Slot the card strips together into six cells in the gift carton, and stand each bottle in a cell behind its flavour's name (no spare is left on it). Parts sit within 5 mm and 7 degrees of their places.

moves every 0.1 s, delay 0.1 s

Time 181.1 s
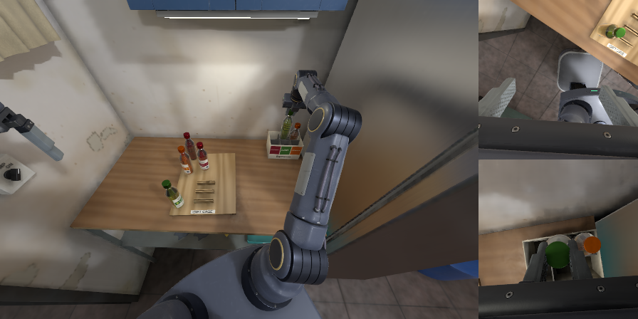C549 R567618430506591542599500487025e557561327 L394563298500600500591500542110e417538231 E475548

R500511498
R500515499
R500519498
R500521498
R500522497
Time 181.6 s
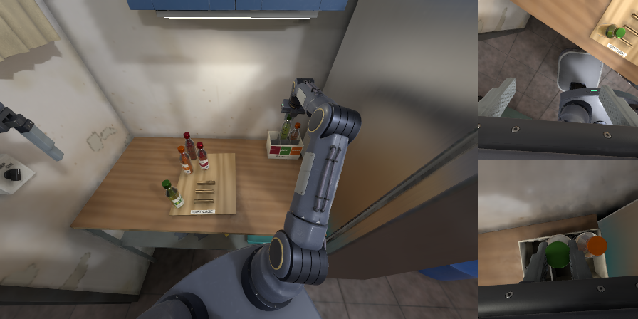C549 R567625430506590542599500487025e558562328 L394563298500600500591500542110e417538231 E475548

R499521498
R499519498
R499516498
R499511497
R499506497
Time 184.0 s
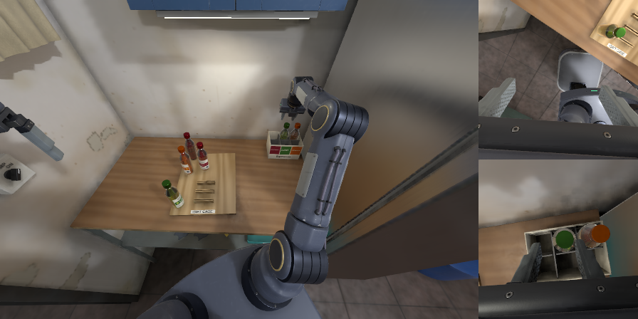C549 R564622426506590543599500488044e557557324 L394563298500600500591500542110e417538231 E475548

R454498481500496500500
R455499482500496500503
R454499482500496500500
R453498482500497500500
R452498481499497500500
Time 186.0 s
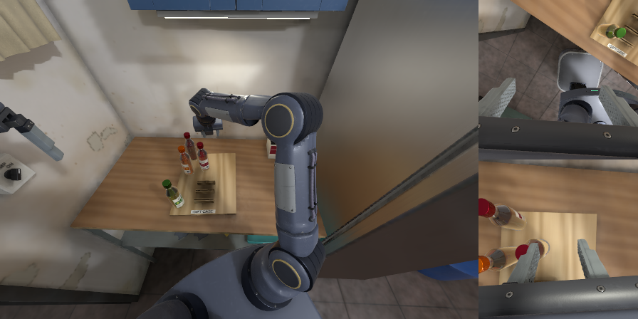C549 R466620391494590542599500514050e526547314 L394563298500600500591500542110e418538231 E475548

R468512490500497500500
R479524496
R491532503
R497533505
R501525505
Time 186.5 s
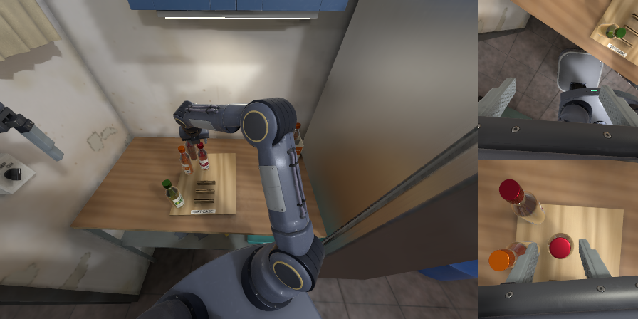C549 R454629388493591542598499517053e516551317 L394563298500600500591500542110e418538231 E475548

R502516503
R501507501
R501502499500499500500
hold
hold
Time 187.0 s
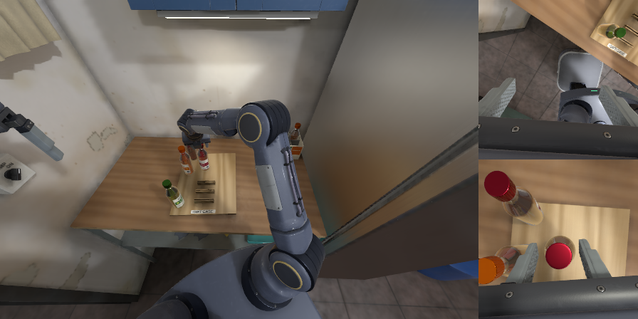C549 R454637390493591542598499518053e514554319 L394563298500600500591500542110e418538231 E475548

hold
hold
R501500500
R502500500
hold
R502499500
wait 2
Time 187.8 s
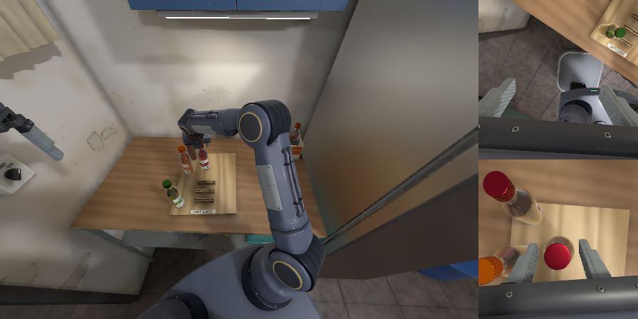C549 R454637390493591542598499518053e514554319 L394563298500600500591500542110e418538231 E475548

R500499499500500500487
hold
hold
hold
hold
hold
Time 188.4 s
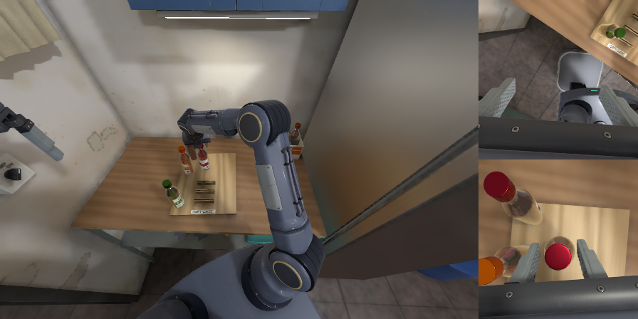C549 R454637390493591542598499518047e514554319 L394563298500600500591500542110e418538231 E475548

R501499499500500500460
hold
hold
hold
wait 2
R501493499
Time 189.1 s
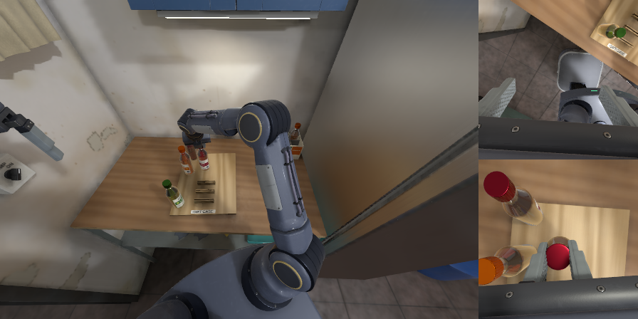C549 R454637390493591542598499518025e514554319 L394563298500600500591500542110e418538231 E475548

R501486498
R501474499
R502465499
R504461501500501501500
R507463502
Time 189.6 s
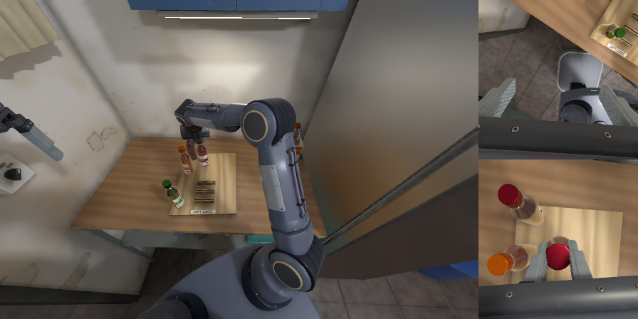C549 R454629390493591541598499518025e516552317 L394563298500600500591500542110e418538231 E475548

R518471506501503500500
R529479510501505500500
R536486514500506500500
R539487516500506500500
R540488516500506500500
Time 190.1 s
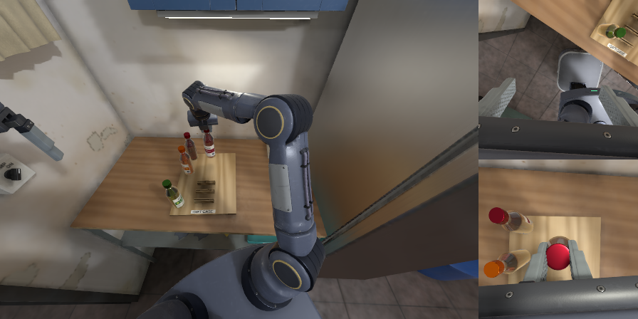C549 R466615395496591542599500511025e522549315 L394563298500600500591500542110e418538231 E475548

R540489515500506500500
R539489515501506500500
R539489515501506500500
R539489516500506500500
R539490516500506500500
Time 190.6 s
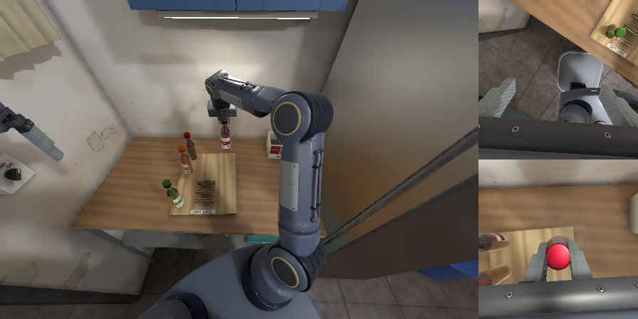C549 R486610403500591542600500500025e531547315 L394563298500600500591500542110e418538231 E475548

R539489516500506500500
R537489515501506500500
R538489515501506500500
R539490515500506500500e513505507
R540492516500505500500e513506509
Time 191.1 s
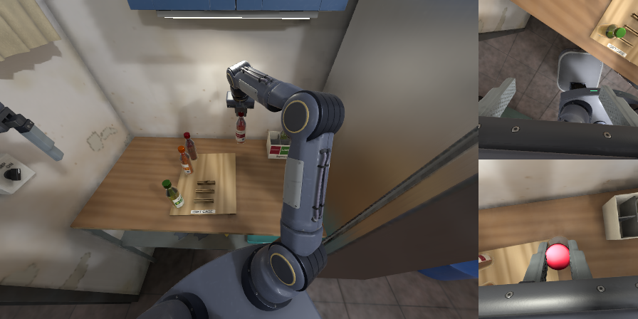C549 R506606412504591542600500490025e536548316 L394563298500600500591500542110e418538231 E475548

R540495516
R538498516
R539498516
R539499515
R540499514
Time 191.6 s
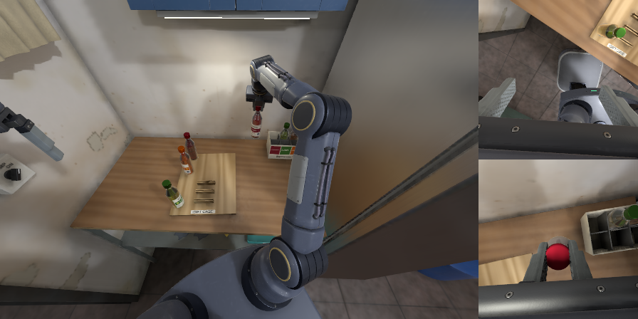C549 R526605420506591542599500487025e543551320 L394563298500600500591500542110e418538231 E475548

R540499513
R540499512
R540499513
R538501514
R528505511
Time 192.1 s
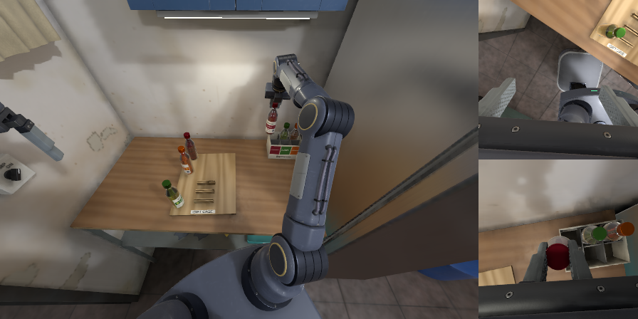C549 R547605428506591542599500487025e549556324 L394563298500600500591500542110e418538231 E475548

R519509506
R509510502
R503508499
hold
hold
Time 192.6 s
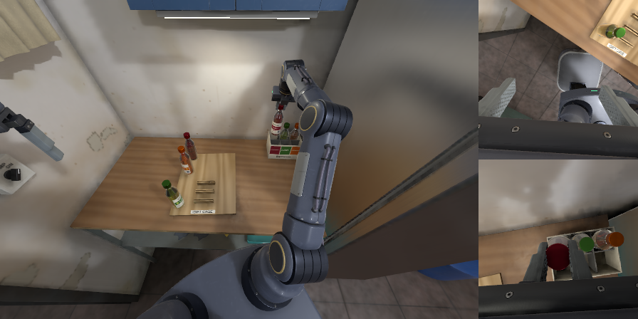C549 R554611431506591542599500487025e552559328 L394563298500600500591500542110e417538231 E475548

hold
R499498498
hold
R499499499
R499501500
R498504501
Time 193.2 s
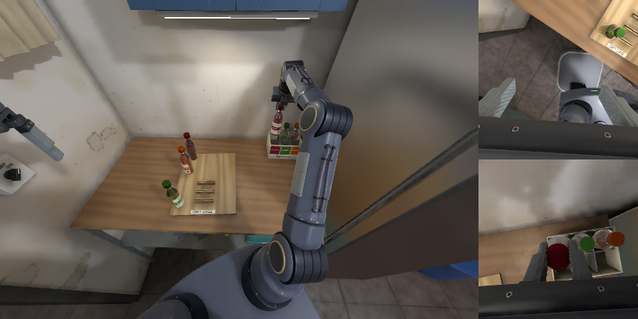C549 R553611431506591542599500487025e552559328 L394563298500600500591500542110e418538231 E475548

R498507500501500500500
R499508499
R500508498
R500507498
R500507498
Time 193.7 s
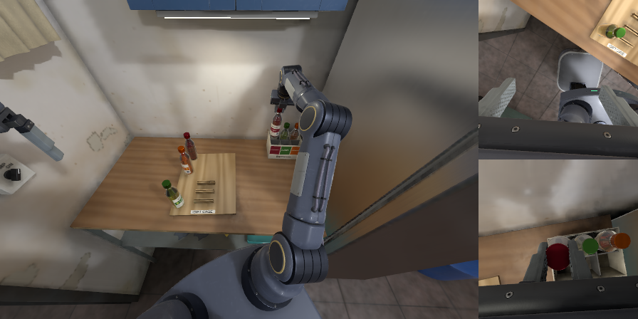C549 R553615432506590543599500487025e552560328 L394563298500600500591500542110e418538231 E475548

R500504498
R500502498
R499500498
hold
hold
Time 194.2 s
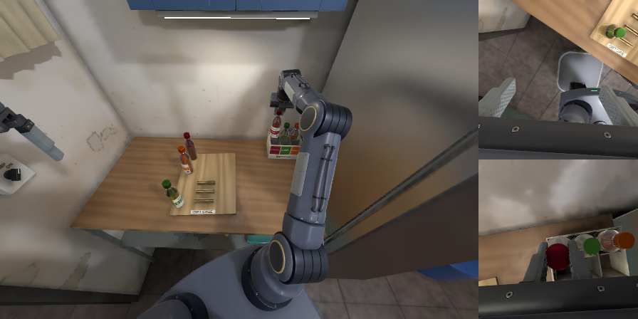C549 R553618432506590543599500487025e552560328 L394563298500600500591500542110e417538231 E475548

hold
hold
hold
R499497498
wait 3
R499502498
R499506498
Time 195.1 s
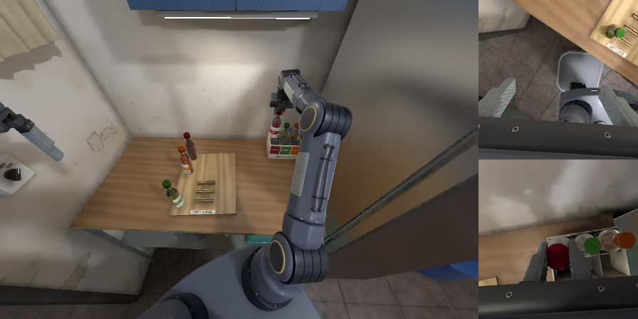C549 R553618432506590543599500487025e552560328 L394563298500600500591500542110e418538231 E475548

R499511498
R500514498
R499519498
R499521499
R499522499
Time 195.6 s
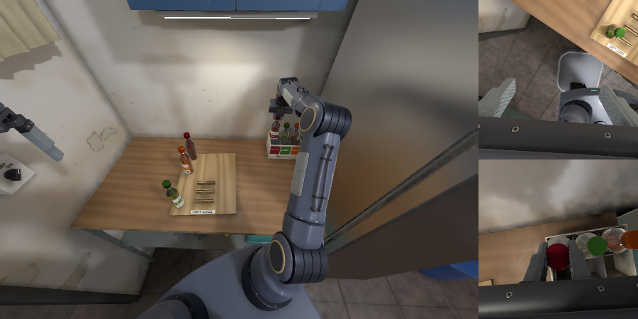C549 R552625431506590543599500487025e552560329 L394563298500600500591500542110e417538231 E475548

R500521499
R500519498
R499516497
R499510498
R500506498
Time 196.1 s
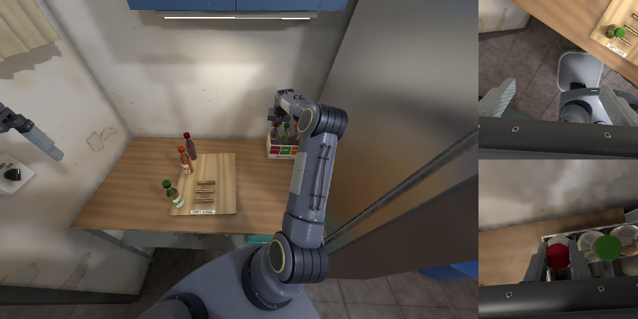C549 R552637431506590543599499487025e552563331 L394563298500600500591500542110e417538231 E475548

hold
hold
hold
R499499499500500500519
hold
hold
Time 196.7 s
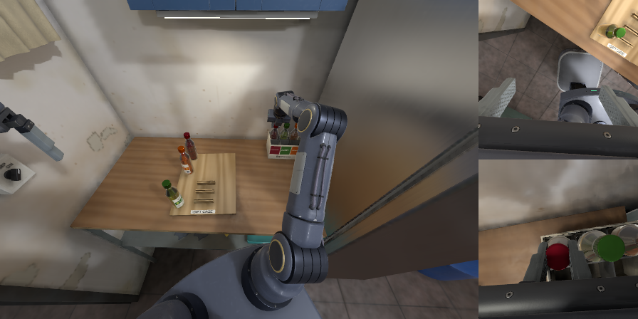C549 R552639432506590543599499487025e552563331 L394563298500600500591500542110e417538231 E475548

R500499498
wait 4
R500499499
hold
hold
R500492497
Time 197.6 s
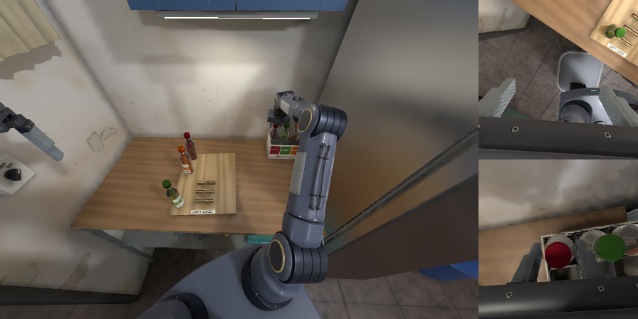C549 R552639431506590543599500487044e552563331 L394563298500600500591500542110e418538231 E475548

R500484495
R499473494
R496467493
R491465490500499500500
R484470486499497500500
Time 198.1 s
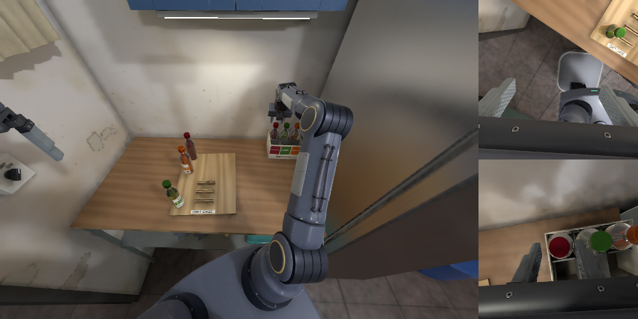C549 R552629430506590543599500487044e552560328 L394563298500600500591500542110e418538231 E475548

R473481483499495500500
R462491482499493500500
R456497481499492499500
R454498480499492499503
R454499480499492500500
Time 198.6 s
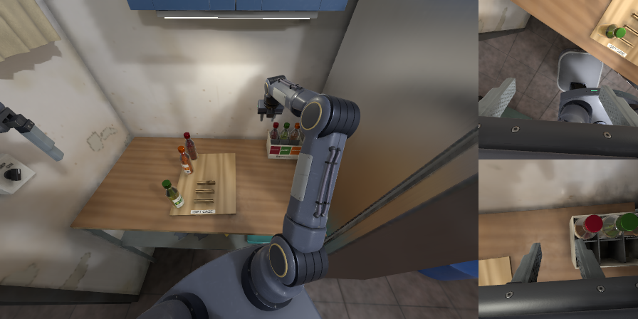C549 R534621421502591542600499498044e549553321 L394564298500600500591500542110e418538231 E475548

R454498480499492500500
R455498481499492500500
R456499482499492500500
R456500481499491500500
R456499480498491500500
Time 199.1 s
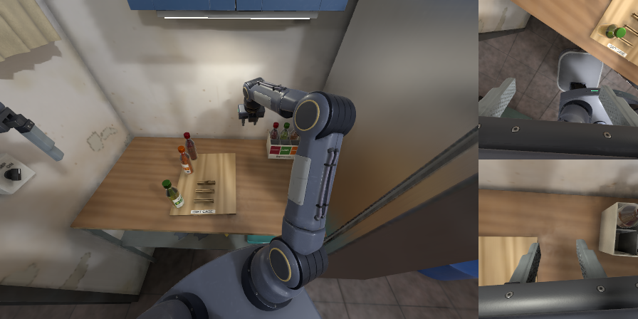C549 R511621412497591540599498512047e543549318 L394564298500600500591500542110e418538231 E475548

R455498479498492500500
R456498480499492500500e490500501
R455500480499492500503
R456500481499492500500
R454499480499491500500
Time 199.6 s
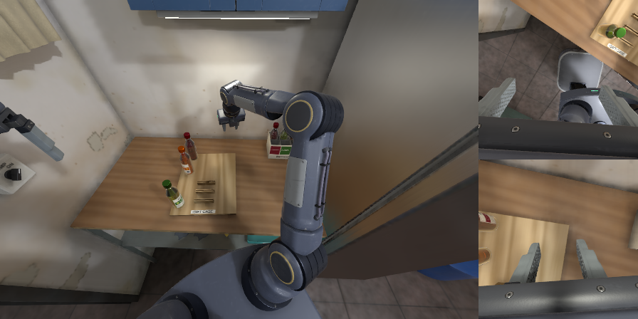C549 R490620403492592537597498525047e538549318 L394564298500600500591500542110e418538231 E475548

R456498480499491500500
R457499479499492500500
R458499479499492500500
R457500478499492500500
R457500479499492500500
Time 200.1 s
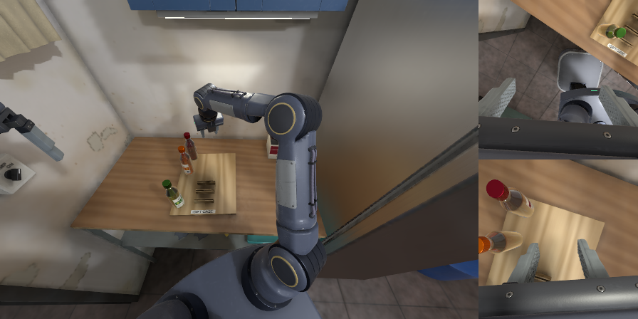C549 R467620393487593534592499540050e528550319 L394564298500600500591500542110e418538231 E475548

R456500479499492500500
R457500481499492500503
R457500481499492500500
R458503482499492500500
R467513488499494501500
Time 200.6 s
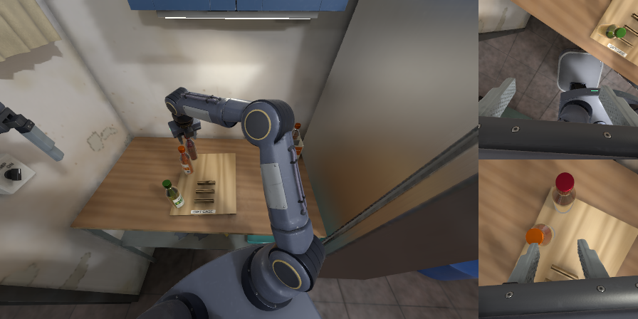C549 R442621383482594529584499554050e516553320 L394564298500600500591500542110e418538231 E475548

R479524494500496501500
R489531500
R495531502500499500500
R499525503
R500515502
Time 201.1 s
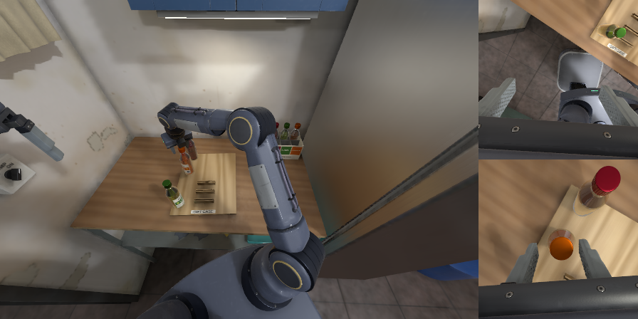C549 R433634381481594528581500558053e508559323 L394564298500600500591500542110e418538231 E475548

R501508501
hold
hold
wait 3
R502499500
hold
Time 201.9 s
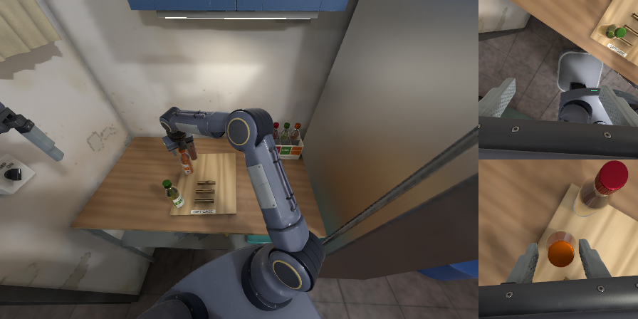C549 R432637382480594528581500558053e507561324 L394564298500600500591500542110e418538231 E475548

R502499500
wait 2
R502499500500500500487
R503500501500500500460
R502500501500500500460
R501499500500500500460
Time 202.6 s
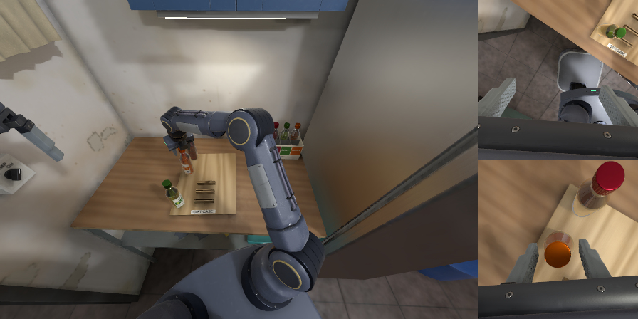C549 R433638383481594528581500558049e507561324 L394564298500600500591500542110e418538231 E475548

R501499499500500500460
R501499498500500500473
hold
hold
hold
hold
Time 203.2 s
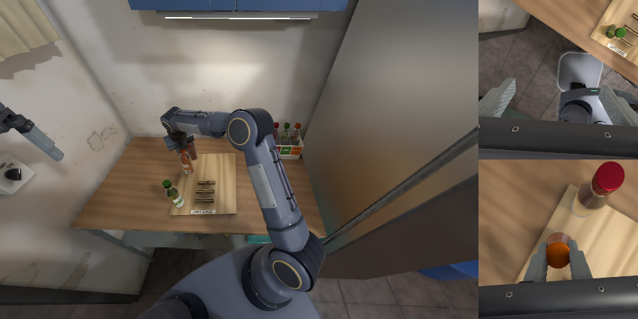C549 R433637383481594528581500558025e507561324 L394564298500600500591500542110e418538231 E475548

hold
R501494500
R501487500
R501475501
R502467500501500501500
R504463500
R508465501500501501500
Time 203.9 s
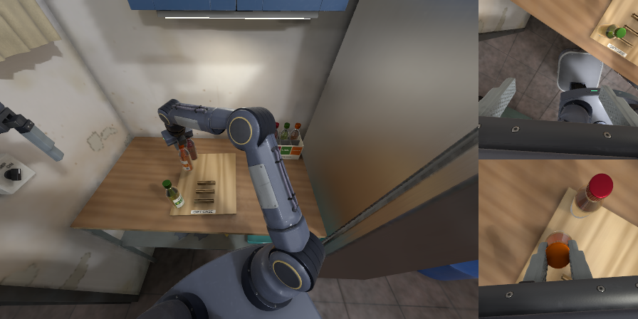C549 R433631383481594527581500558025e508559323 L394564298500600500591500542110e418538231 E475548

R519472502500503500500
R531481504501506500500
R540488505501507500500
R543490506500507500500e530489497
R543492506499507500500e528491497
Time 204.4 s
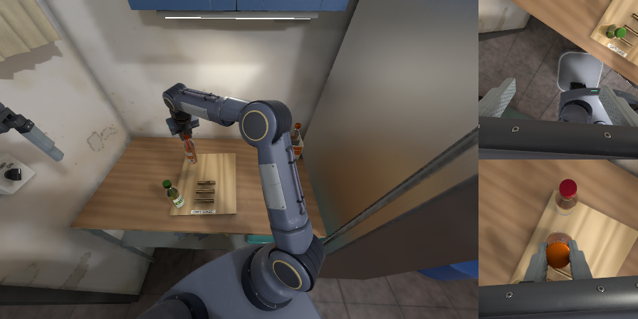C549 R445618385482594530585500552025e517553319 L394564298500600500591500542110e418538231 E475548

R543492506500507500500
R542493506500507500500
R542493507500507500500
R543492508500507500500
R542491508500507500500
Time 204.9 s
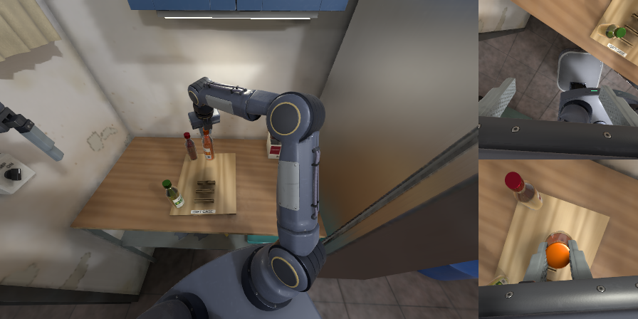C549 R466615388486594531591500541025e530548316 L394564298500600500591500542110e418538231 E475548

R541491506500507500500
R543491506500508500500
R541492505501507500500
R541492506501507500500
R542492507500507500500
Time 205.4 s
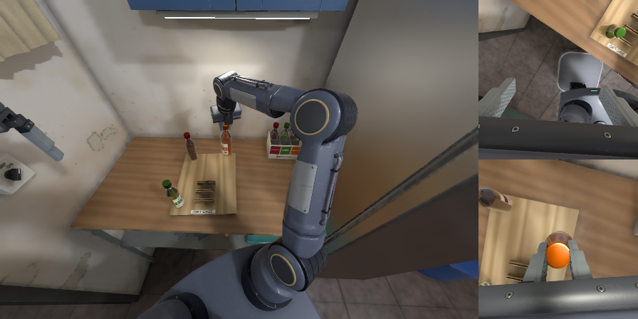C549 R485611392490594532595500530025e540545311 L394564298500600500591500542110e418538231 E475548

R543492507500507500500
R543492507500507500500
R543492506500508500500
R543491505500508500500
R542492505501507500500
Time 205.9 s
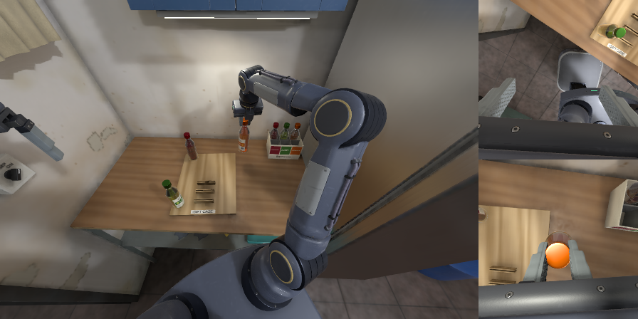C549 R509608396494594533599500517025e548543307 L394564298500600500591500542110e418538231 E475548

R543492506501507499500
R542494507500506499500
R540496508500505500500
R541498509500505500500
R540498509501505500500
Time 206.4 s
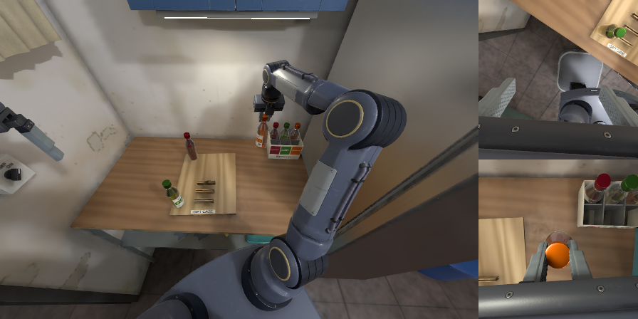C549 R531605400498594534600500505025e553543304 L394564298500600500591500542110e418538231 E475548

R540499510500505500500
R540499510500504500500
R540499510500504499500
R541498510501504499500
R541498510501504500500
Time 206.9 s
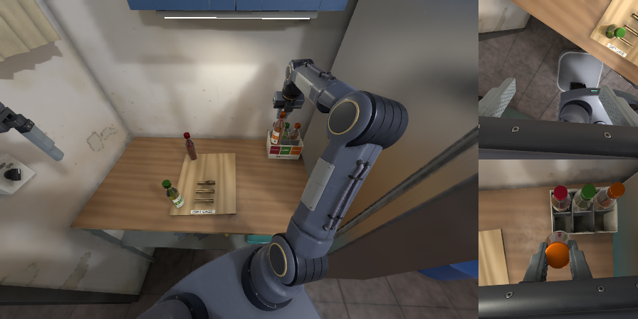C549 R551606405501594534600500497025e556545307 L394563298500600500591500542110e417538231 E475548

R542497510500504500500
R542498511500504500500
R541499511500504499500
R537501510501504499500
R527505506501503500500
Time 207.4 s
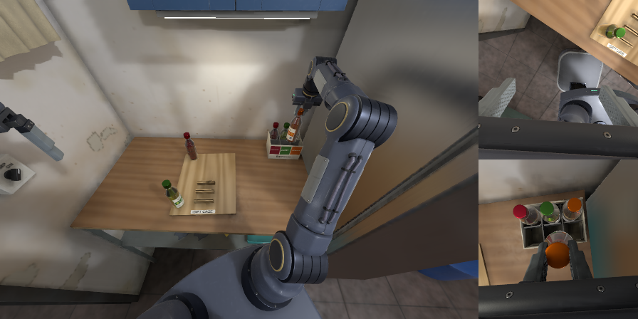C549 R573606411503594534600500490025e559550314 L394563298500600500591500542110e417538231 E475548

R518509503500503500500
R509511501
R504509500
hold
R499499498
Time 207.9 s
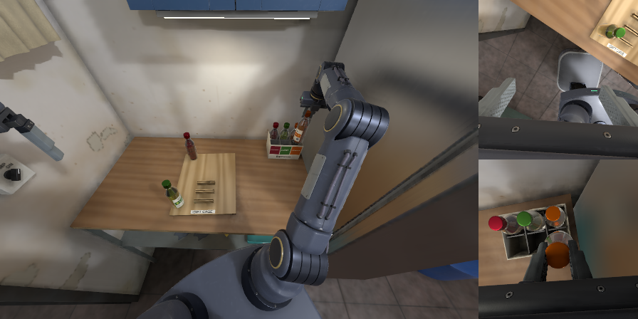C549 R582610414505594533599500486025e561554318 L394563298500600500591500542110e417538231 E475548

hold
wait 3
R499498498
R498498497
hold
hold
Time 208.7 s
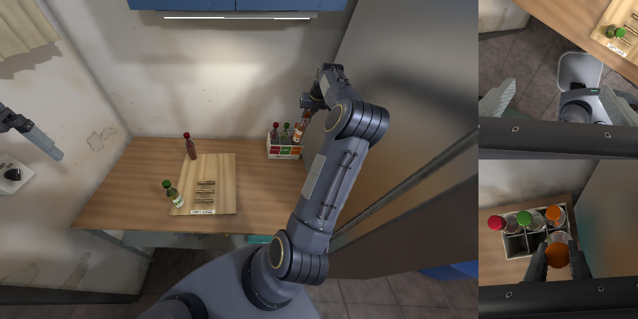C549 R581611413505594533599500486025e561553317 L394563298500600500591500542110e417538231 E475548

hold
R500498499
R499499500
R499502500
R499505500
R500508499
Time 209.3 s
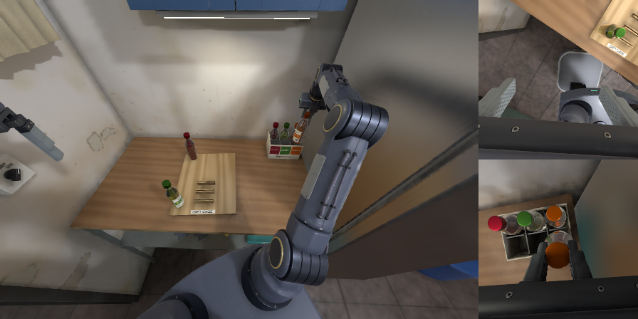C549 R581612414505594533599500486025e561554318 L394563298500600500591500542110e417538231 E475548

R500508499
R500507498
R499506498
R500504498
R500501498
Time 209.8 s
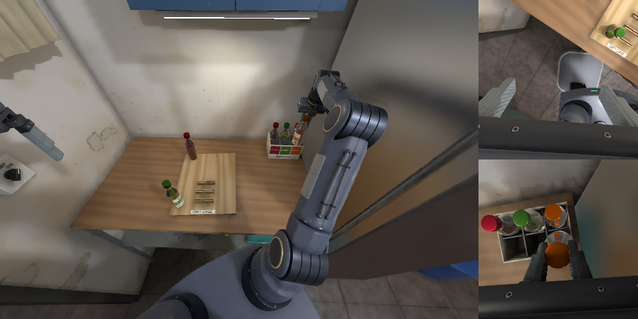C549 R581617414505594533599500486025e561554318 L394563298500600500591500542110e417538231 E475548

hold
R499498498
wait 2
R499501498
R499506498
R499511498
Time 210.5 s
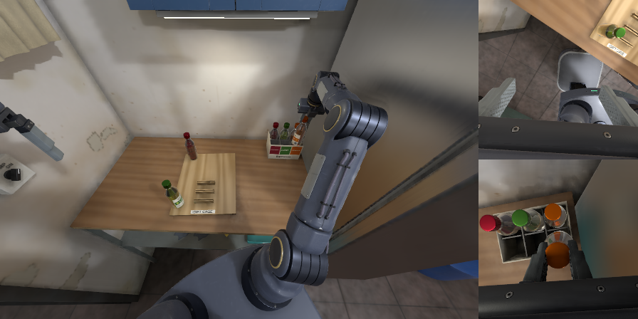C549 R581618414505594533599500486025e561554318 L394563298500600500591500542110e417538231 E475548

R500515499
R500518498
R500520498
R500521497
R500520498
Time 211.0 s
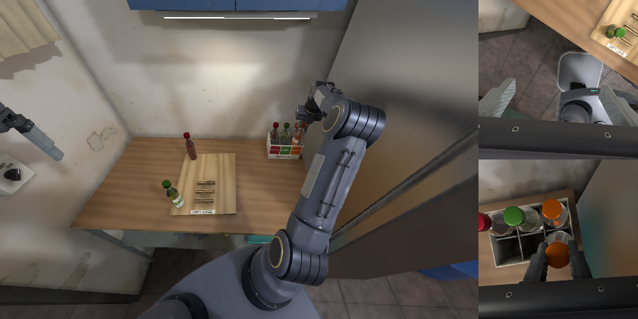C549 R581626414505594533599500486025e562555319 L394563298500600500591500542110e417538231 E475548

R499519498
R499516498
R499512498
R500507498
hold
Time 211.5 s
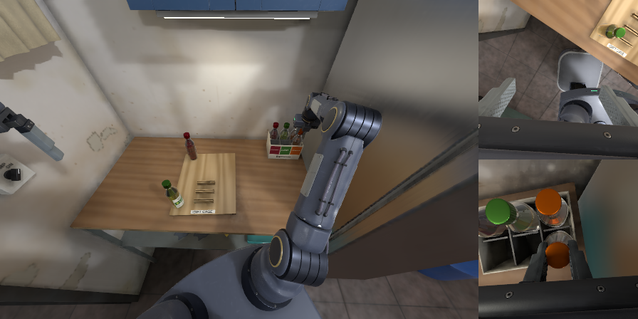C549 R581637414505594533599500486025e563557321 L394563298500600500591500542110e417538231 E475548

hold
hold
R499499499501500500519
hold
hold
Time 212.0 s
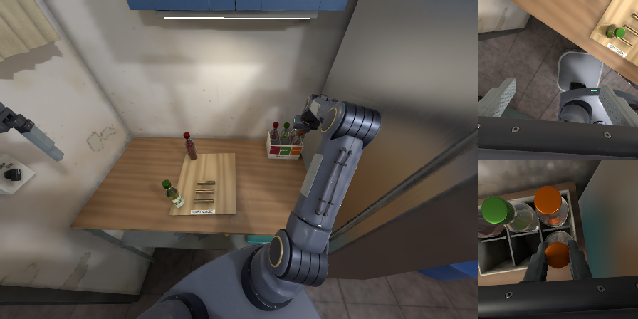C549 R581639414505594534599500486025e563558322 L394563298500600500591500542110e417538231 E475548

hold
hold
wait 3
R500492497
R500484496
R500472495
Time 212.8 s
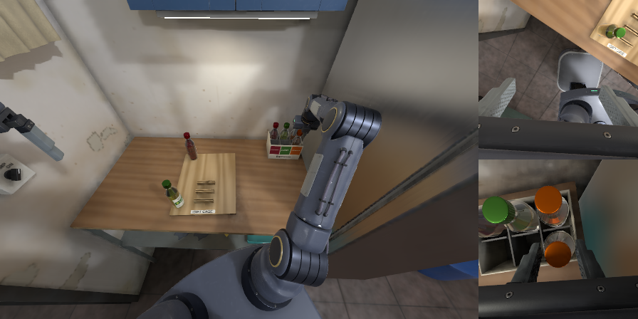C549 R581638414505594534599500486044e563557321 L394564298500600500591500542110e417538231 E475548

R498465493
R492464489500498500500
R483469486500497500500
R472481482500496500500
R462491478500494500500
